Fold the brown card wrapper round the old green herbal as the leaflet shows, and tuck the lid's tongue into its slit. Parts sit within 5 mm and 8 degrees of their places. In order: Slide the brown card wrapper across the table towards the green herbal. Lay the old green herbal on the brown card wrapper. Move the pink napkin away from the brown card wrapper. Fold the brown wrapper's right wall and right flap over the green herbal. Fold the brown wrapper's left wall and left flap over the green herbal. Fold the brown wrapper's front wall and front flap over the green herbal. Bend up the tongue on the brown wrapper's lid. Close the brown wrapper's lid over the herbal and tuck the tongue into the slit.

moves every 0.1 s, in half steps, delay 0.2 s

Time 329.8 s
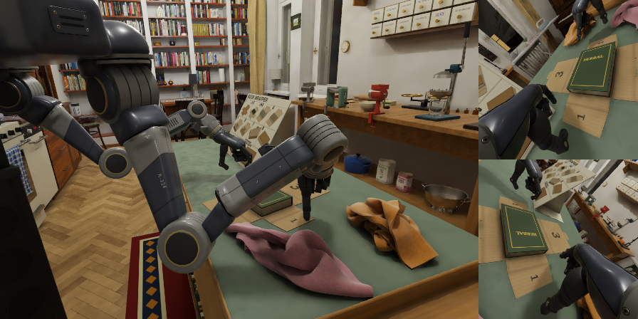C519 R542582395502599512521487597070t515488623i515603625m506544575r490540570l478538562e478579352 L497585464512599497403512520037t515489613i515417614m507456574r490460566l479461559e407567438

Rr500500498
Rr500500498
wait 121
R490494482495512497500t500501501i500501500e482512513 L515496466501508504500
R476486463490524495500t500503501i500499500e467522529 L528490431502516509500
R469484455490530495500e463524534 L533490416504520510500
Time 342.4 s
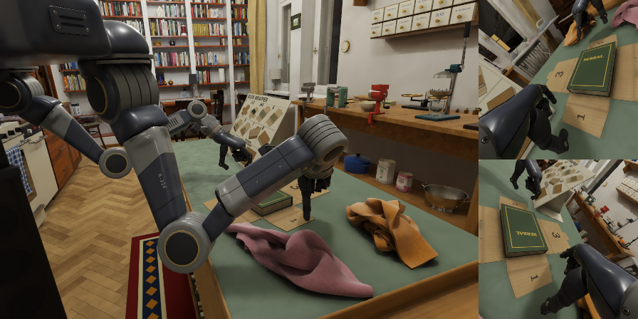C519 R542582395502599512521487597071t515488623i515604624m506543575r490540566l479539559e478579352 L497585464512599497403512520037t515489613i515417614m507456574r490460566l479461559e407567438

R469486455490530495500t500503501i499498501e466520534 L534494417504520510500
R471492454490530495500e468518530 L540504421504518507500
R471498454490528495500t500501501i500499501e468516530 L544514425502518506500
R472506453490528495500e465514533 L540522436502516506500
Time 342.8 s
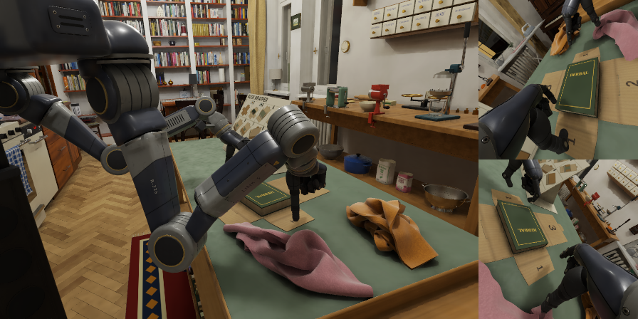C519 R535578385509599505540492591067t515491624i515603624m506543575r490540566l479539559e471583359 L503582447504600498406505533037t515489613i515417614m507456574r490460566l479461559e413562434

R472512453492526497500t500501500i500499500e461512534 L532526451501512504500
R471516454492526497500e458512534 L519532473
R473516457490524495500e461510534 L508532491500502500500
R483512475495514497500i500503499 L504522499
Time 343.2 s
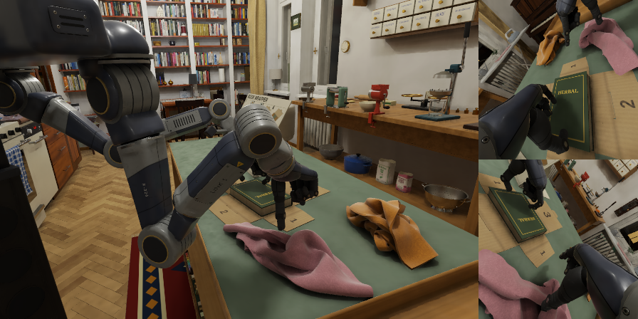C519 R528578374513599496559495581064t515492624i515600626m506543575r490540566l479539559e463586366 L510586433499600500410500544037t515489613i515417614m507456574r490460566l479461559e418556431

R496506493 L503516500
Lt501500501
R506504500498500501500
hold
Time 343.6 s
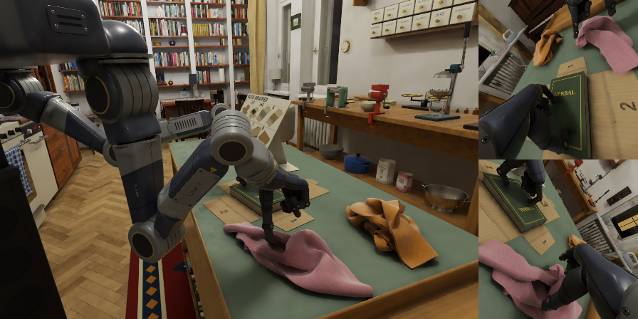C519 R524580368515598491568496574062t515493624i515597626m506543575r490540566l479539559e457587371 L511589432500600500411500545037t514489613i515417614m507456574r490460566l479461559e418556430

R504504502 Li499499501
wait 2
R506504500
R507506502
hold
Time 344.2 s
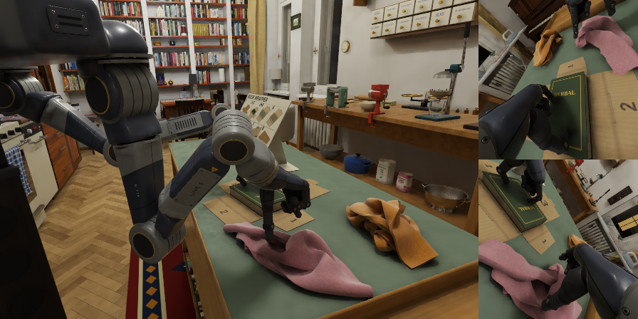C519 R524580367515598490568497574063t515493624i515597626m506543575r490540566l479539559e457587370 L511589432500600500411500545038t514490613i515418614m507456574r490460566l479461559e419556430

Lt502499501
hold
Li500498501
R503520503
R504548507
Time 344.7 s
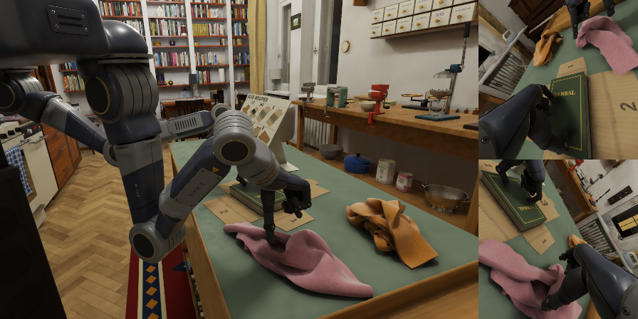C519 R525580368515598490568497574063t515493624i515597626m506543575r490540566l479539559e457587370 L511588432500600500411500545038t515490613i515418614m507456574r490460566l479461559e419556430

R504560507
R504556505
R504542502t500506500i500496499
R504522502i500494499
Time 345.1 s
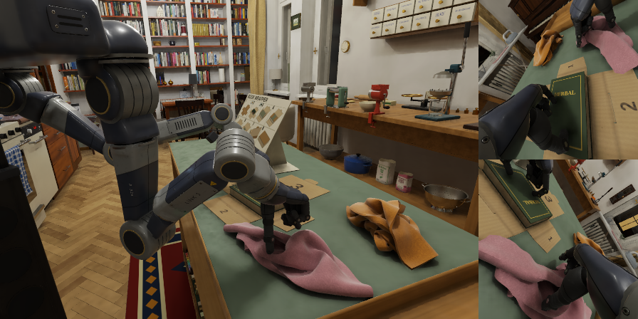C519 R524589369515598491568497574063t515493624i515597626m506543575r490540566l479539559e451588374 L511588432500600500411500545038t515490613i515418614m507456574r490460566l479461559e419556430

R504514502t500510499i500493499 Li499497500
R504516499t501512494i500492492
R504522499t501515489i501488484 Lt502499501
R507530499503500500500t502513490i500491489
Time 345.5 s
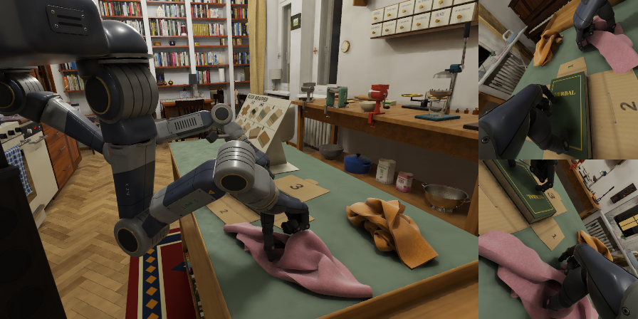C519 R524593368515598490568497574054t514497624i515591625m506543575r490540566l479539559e447588376 L511588432500600500411500545037t515489613i515417614m507456574r490460566l479461559e419556430

R508528501t502508500i500496498m500500498r500500499l500500499
R507520499t502502499i500499496m500500499r500501500l500499500
R507518499t502502497i502491494r500501500 L503516500i500499501
R509520498t502499498m500500501l500500501 Li500500501
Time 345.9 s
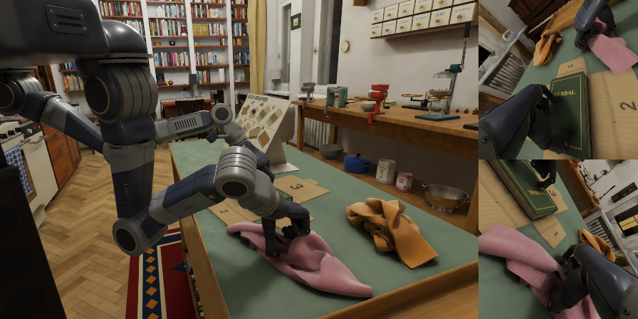C519 R525595368515598490568497573035t513511614i515580615m506543574r490540566l479539559e446588377 L511588432500600500411500545038t515489613i514416614m507456574r490460566l479461559e419556431

Ri500498497
R506512500i500496499r500499500 Lt503499501i501500501
Ri500495500
Ri501495500
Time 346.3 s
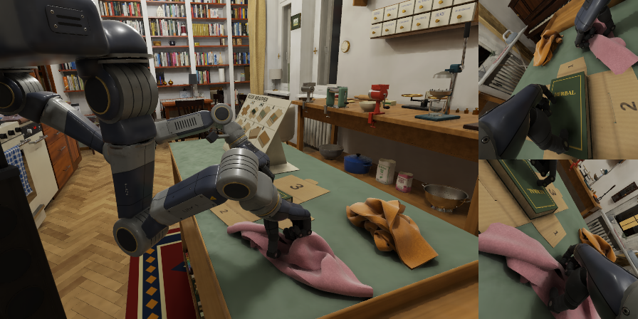C519 R525596368515598490568497574031t514512611i517573607m506543574r490541566l478539560e446588377 L511588432500600500411500545038t515489613i515416615m507456574r490460566l479461559e419556431

R509508498i501495500 Li500501500
R512498492i501495500
R518494487
R523498480i500495500 Lt502499501
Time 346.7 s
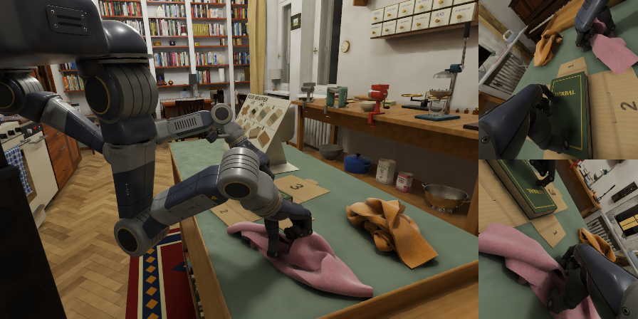C519 R526595367515598490568497574028t515512612i518567608m506543574r490540566l478539560e447588376 L511588432500600500411500545038t515489614i515416615m507456574r490460566l479461559e419556431

R524500479i500495500 Li500501500
R524500479i500495500
R524502479i501495500
R524504476i501495500
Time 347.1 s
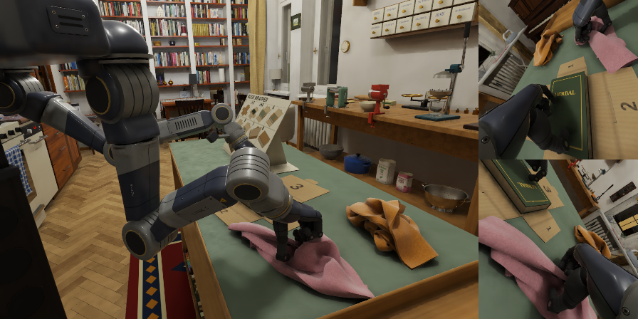C519 R530594363515598491568497574026t515511613i518561608m506543574r490540566l478539560e452588374 L511588432500600500411500545038t515490614i515417615m507456574r490460566l479461559e419556431

R524504476i501495500
R524502479i500495500 Lt501499500
R521502485i500495500
Ri500495499
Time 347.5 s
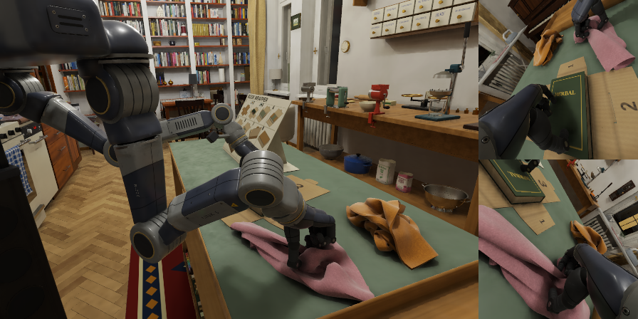C519 R535594358515598491568497574023t515511613i519555608m506543574r490540566l478539560e458587371 L511588432500600500411500545038t515490614i515417614m507456574r490460566l479461559e419556431

R504504499i501495499
Rt500501499i501498499
Rt500505497i500498499m500500499r500500499l501500499 Li500501500
Rt500509496i500496498m500500497r500500497l501500497
